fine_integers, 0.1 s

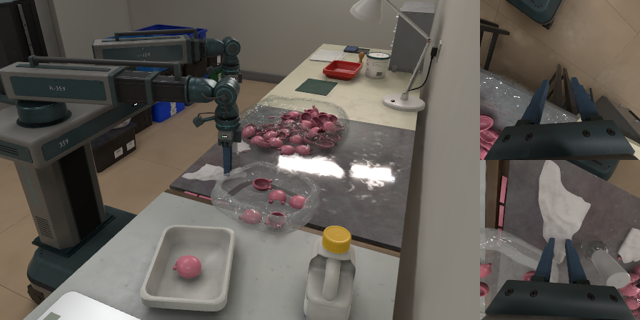R 578 -22 19, -1 0 -100, -27 96 0, 21. L 376 427 19, 0 0 -100, -62 79 0, 46. Camera 1004 -882 602, -36 79 -50, 91 41 0
57798,-2175,1933,4254,-31077,-68,2137,37577,42698,1924,10268,-29672,63,4592

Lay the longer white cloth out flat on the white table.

57778,-2183,1851,4251,-31077,-67,2137,37581,42701,1910,10268,-29670,70,4592
